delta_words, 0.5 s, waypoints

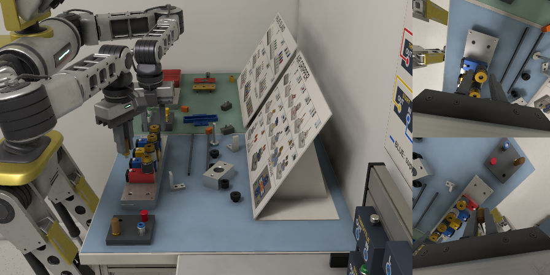R -203 529 987, 0 100 0, -59 0 -81, 15. L -157 576 1184, 0 100 0, 100 0 3, 35. Base. Camera 676, -1 46 89, 100 3 0

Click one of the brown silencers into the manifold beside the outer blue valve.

R close 14 L right 0 ccw 68 B500500500
